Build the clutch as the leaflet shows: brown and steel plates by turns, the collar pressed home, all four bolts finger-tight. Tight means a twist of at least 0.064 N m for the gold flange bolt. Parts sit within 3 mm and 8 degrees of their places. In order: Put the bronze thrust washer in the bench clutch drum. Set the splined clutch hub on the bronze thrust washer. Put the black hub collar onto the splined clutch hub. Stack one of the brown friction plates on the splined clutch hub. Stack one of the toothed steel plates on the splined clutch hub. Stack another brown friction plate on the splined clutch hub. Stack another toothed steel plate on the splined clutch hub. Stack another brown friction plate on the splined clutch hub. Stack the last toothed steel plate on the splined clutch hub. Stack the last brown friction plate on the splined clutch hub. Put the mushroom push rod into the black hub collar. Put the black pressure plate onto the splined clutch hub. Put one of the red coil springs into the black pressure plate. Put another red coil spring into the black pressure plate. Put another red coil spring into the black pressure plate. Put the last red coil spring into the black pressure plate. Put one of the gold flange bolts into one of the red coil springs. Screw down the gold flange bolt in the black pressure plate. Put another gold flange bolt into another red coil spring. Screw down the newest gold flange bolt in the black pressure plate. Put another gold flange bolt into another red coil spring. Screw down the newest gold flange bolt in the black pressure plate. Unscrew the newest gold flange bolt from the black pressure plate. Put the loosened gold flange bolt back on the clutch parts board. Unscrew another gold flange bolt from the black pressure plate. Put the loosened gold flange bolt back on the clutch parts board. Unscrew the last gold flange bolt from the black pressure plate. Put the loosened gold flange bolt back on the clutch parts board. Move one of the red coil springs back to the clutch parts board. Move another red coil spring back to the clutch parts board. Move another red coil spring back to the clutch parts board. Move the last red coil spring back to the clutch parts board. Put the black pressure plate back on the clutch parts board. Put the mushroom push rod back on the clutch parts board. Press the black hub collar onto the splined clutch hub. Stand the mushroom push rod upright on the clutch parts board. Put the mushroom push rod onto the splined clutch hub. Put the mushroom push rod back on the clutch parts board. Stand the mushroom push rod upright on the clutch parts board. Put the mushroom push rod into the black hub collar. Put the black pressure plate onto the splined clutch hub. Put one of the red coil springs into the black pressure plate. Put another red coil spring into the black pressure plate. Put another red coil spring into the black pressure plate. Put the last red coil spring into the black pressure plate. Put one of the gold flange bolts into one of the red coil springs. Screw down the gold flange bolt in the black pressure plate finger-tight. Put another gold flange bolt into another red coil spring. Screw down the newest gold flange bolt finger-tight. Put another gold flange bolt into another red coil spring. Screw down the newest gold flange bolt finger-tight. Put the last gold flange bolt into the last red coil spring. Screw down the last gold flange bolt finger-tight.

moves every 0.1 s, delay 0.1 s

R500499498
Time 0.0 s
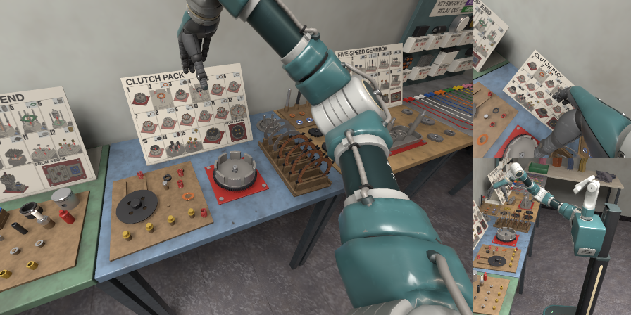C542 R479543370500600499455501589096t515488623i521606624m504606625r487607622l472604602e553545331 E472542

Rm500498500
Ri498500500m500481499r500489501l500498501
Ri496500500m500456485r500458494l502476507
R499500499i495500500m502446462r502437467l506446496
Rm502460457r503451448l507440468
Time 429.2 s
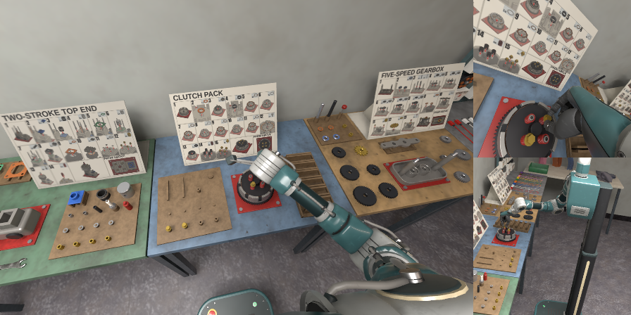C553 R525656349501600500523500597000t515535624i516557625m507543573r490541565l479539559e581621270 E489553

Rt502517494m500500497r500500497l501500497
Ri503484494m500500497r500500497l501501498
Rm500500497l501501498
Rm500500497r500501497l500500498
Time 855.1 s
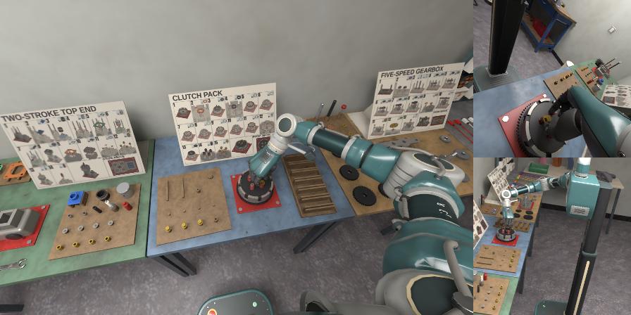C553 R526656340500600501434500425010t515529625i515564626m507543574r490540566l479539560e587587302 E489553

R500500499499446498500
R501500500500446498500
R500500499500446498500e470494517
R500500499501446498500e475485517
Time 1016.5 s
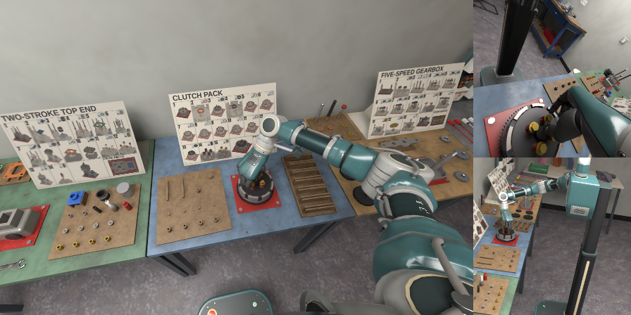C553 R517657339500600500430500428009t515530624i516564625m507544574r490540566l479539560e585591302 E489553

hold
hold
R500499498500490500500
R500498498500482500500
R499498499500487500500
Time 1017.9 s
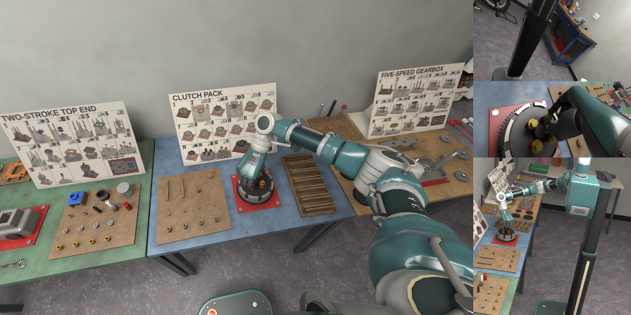C553 R517656338500600500444500417003t515534624i516560626m507544574r490540566l479539560e581591304 E489553

Rt500501500i500499500
Rt501504499i501495498r500500499l500500499
Rt501508497i501491497m500500497r500500497l500500497
Rl501500497
Rt500508497i501491497m500500497r500500497
Rm500500497r500500497l501501497
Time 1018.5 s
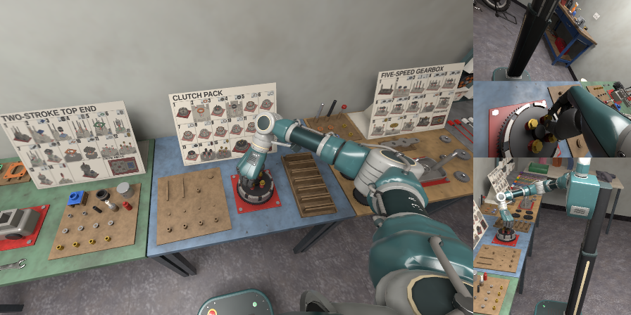C553 R517656338500600500443500417001t515535624i516558625m507544571r490540563l479539557e581591304 E489553

Rm500500497
Rm500500497r500500497l500500498
Rt501508498m500500497r500500497l500500498
hold
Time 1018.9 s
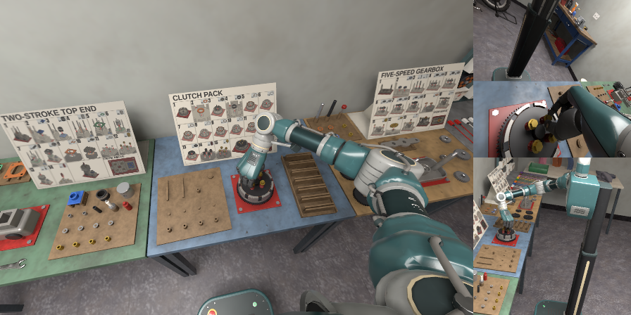C553 R517656338500600500443500418001t515535624i516558625m507544567r490540560l479539554e581591304 E489553

Rm500500497r500501498l500501498
hold
Rm500500497r499501498l500501499
R500499499
hold
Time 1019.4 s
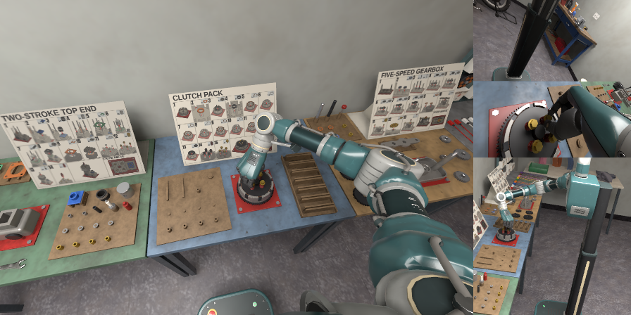C553 R517656338500600500443500418001t515535624i516558625m507544563r490541557l479541552e582591304 E489553

Rm500501499r500502499l500501499
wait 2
R500499499500506500500t501513496i502488496m500500501
R499499499500513500500t502516494i503484494
R499499498500516500500t502516494e512498493
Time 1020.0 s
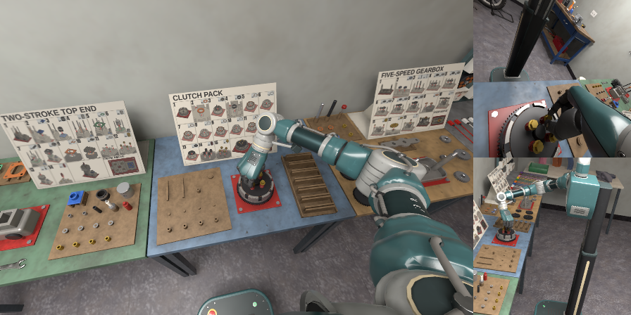C553 R518656338500600500436500423001t514536624i516558625m507545563r490543556l478542551e584591302 E489553

R499499499500517500500i503483494m500500499
R499499499501517500500i502484494
R499499499501516500500t504516495
R500499499500516500500
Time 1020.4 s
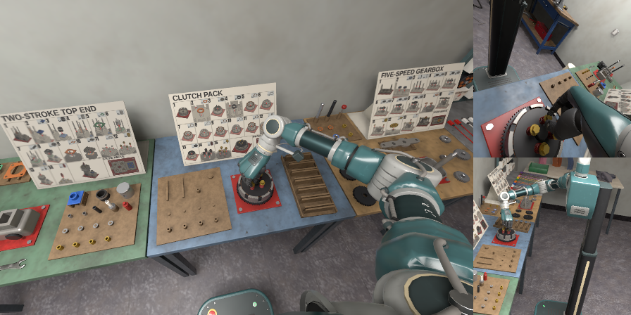C553 R517656338500600500419500441001t514536624i516557625m507545562r490543556l478542551e589591299 E489553

R499499499500516500500
R499500499501516500500
R500499499501517500500
R500499499500517500500
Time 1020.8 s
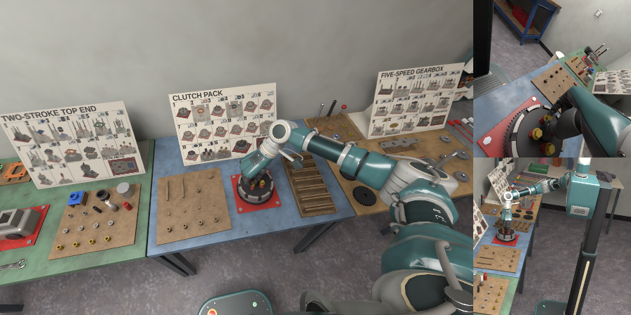C553 R517656339500600500407500463001t514536624i516557625m507545562r490543556l478542551e593591295 E489553

R499500499500515500500
R499500499501509500500
Rt506517494
R500499500500501500500
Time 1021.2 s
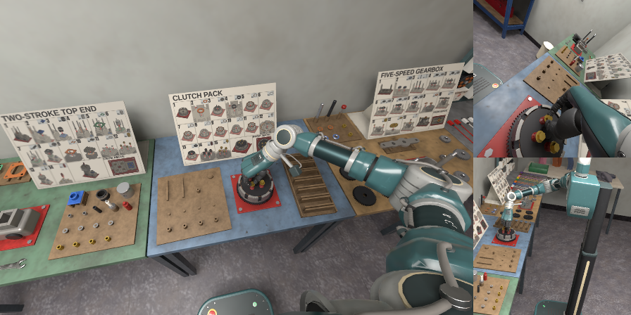C553 R517656339500600500403500476001t513536624i516557625m507545562r490543556l478542551e596590293 E489553

hold
R499499499500501500500
R499499499500507500500
R499499499500514500500e509495494
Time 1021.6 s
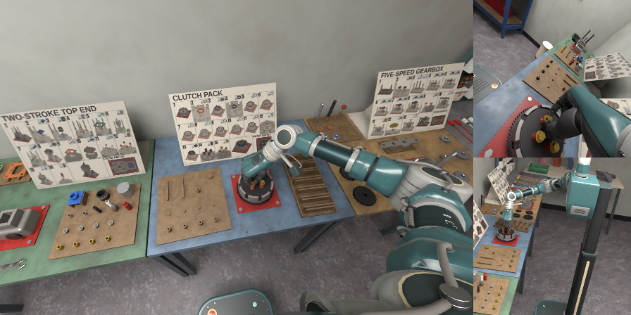C553 R517656339500600500402500478001t513536624i516557625m507545562r490543556l478542551e596590292 E489553

R500499499501517500500
R500499500501517500500
R499499499500511500500
Rt508517494i503485494
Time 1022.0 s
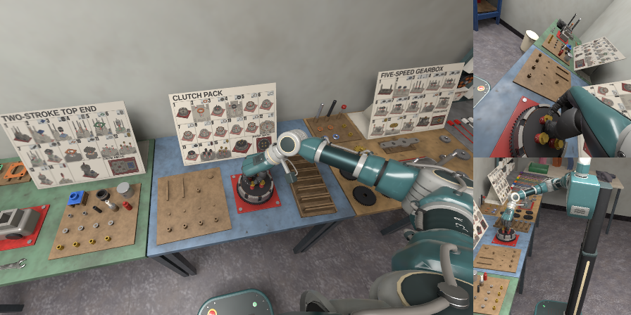C553 R517656339500600500400500502001t512536624i516557625m507545562r490543556l478542551e600588289 E489553

hold
hold
R500500499501508500500
R500500499501514500500
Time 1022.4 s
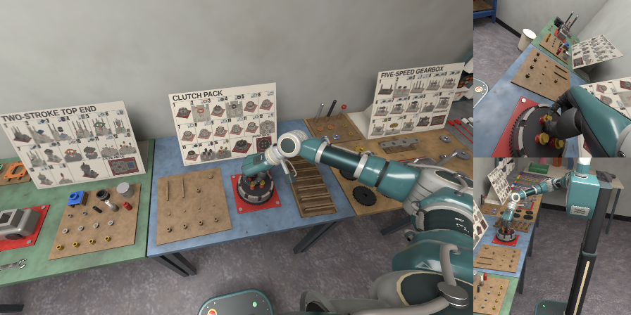C553 R517656339500600499400500504001t513536624i517557625m507545562r490543556l478542551e600588289 E489553

R500499499501511500500
R499500499500504500500
Rt510517494
hold
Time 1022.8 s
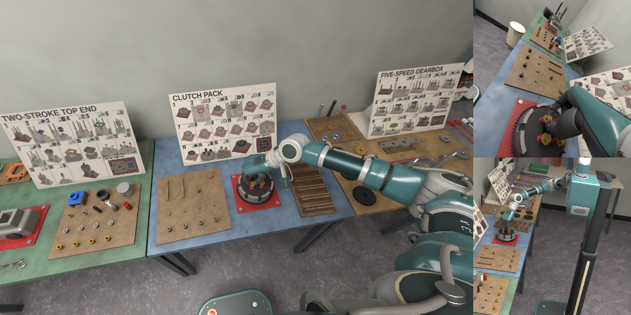C553 R517656339500600500401500516000t513536624i518557625m507545562r490543556l478542551e602588287 E489553

R500499499t508513496i501488496
Rt502504499i500496499
R500498499t500499500i500501500
R499498499t500499500
R499497500t501498500i500501500
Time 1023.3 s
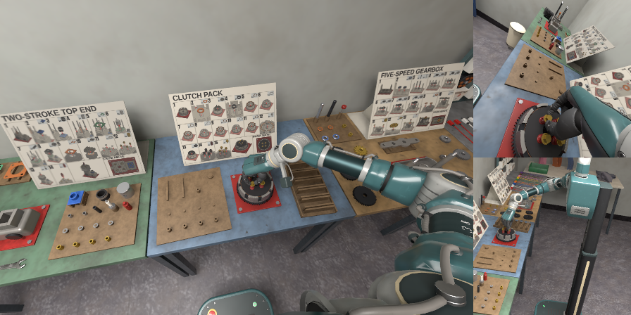C553 R517656339500600500401500516003t512534624i518559626m507545562r490543556l478542551e602588287 E489553

R499493499t500498500i500501500
R499491499t500496500i499504499m500499502r500499501l500499501
R499494498t501496500i498504499m500499505r500497503
R499497498m500499506r500498506l501498505
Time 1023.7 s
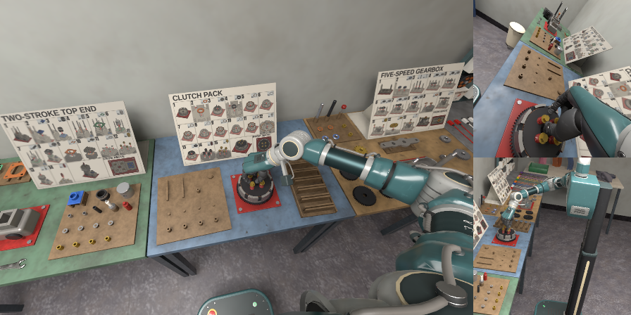C553 R517653339500600500401500516008t513530624i517563625m507544565r490541557l478541551e602587287 E489553

Rt502499500m499500506l501499504
Rm499500502r500500503
Rm500500502r500500502l501499503
Rm500500502r500500502
R499492499t500494500i499506500r500500502l500499502
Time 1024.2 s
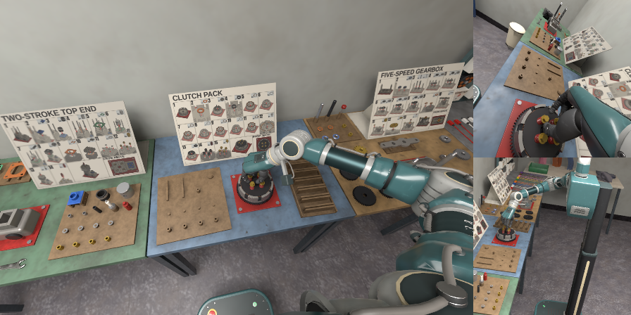C553 R517653339500600500401500516010t515529624i516564625m506544570r490540563l479539557e603587287 E489553

R499479499t500488500i499512500m500500502r500500502l500500502
R503468495t500489500m500500502r500500502
R510463489i500507500m500500502
R517464482m500500502
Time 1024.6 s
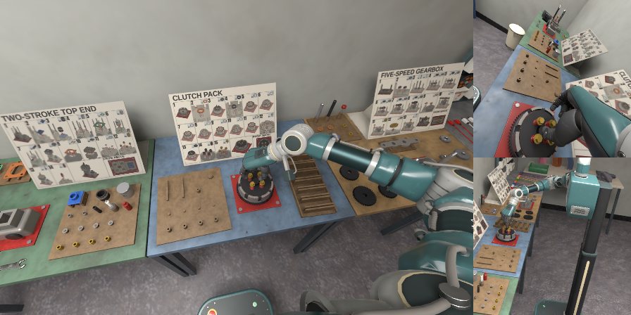C553 R518645338500600500401500516025t515520624i515574625m506544572r490540565l479539559e605584287 E489553

R523468476
R527472472
R528474471
R527474472
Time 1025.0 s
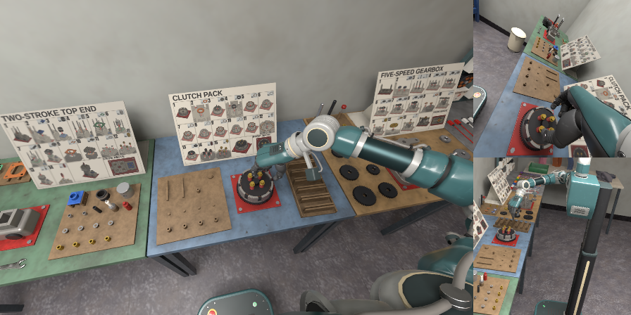C553 R529630328500600501401500516028t515517624i515577625m506544574r490540566l479539559e617569274 E489553

R527474472
R521480478
R509490489
hold
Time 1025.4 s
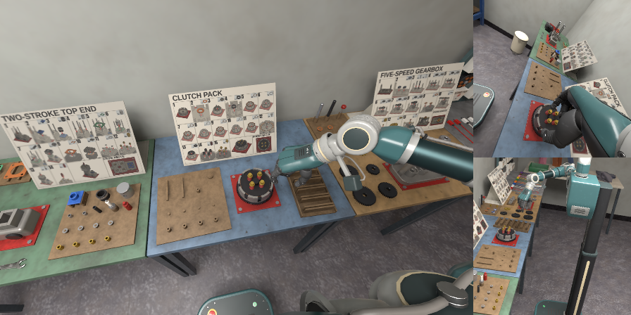C553 R539620318500600501401500516028t515517624i515577625m506544574r490540566l479539559e622558264 E489553

hold
R499500500
hold
hold
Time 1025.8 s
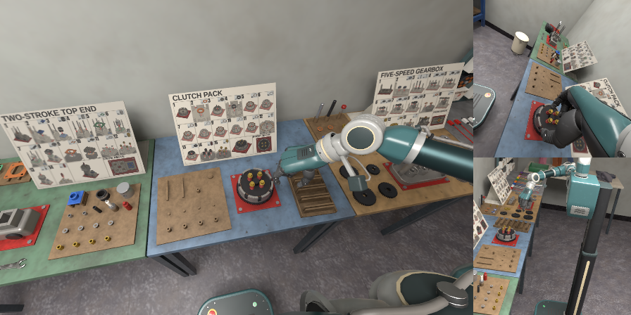C553 R539620318500600500401500516028t515517624i515577625m506544574r490540566l479539559e622558263 E489553

hold
hold
hold
hold
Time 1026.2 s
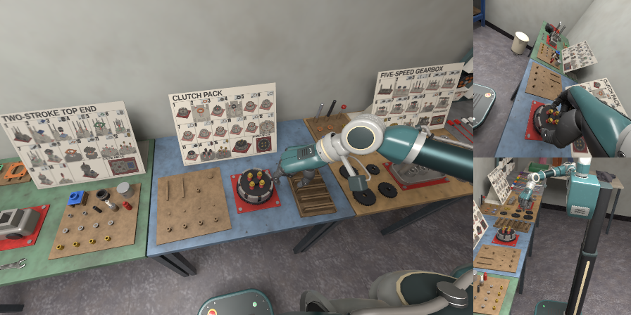C553 R539620318500600500401500516028t515517624i515577625m506544574r490540566l479539559e622558263 E489553

hold
hold
hold
hold
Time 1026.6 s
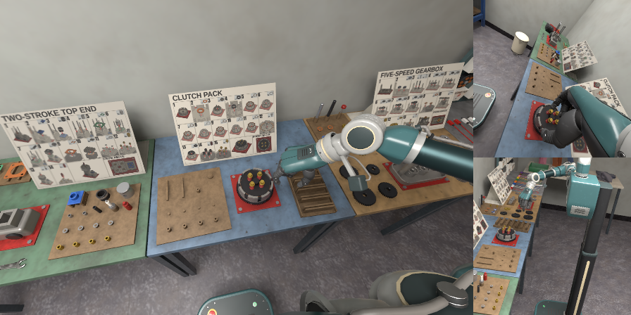C553 R539620318500600500401500516028t515517624i515577625m506544574r490540566l479539559e622558263 E489553

done
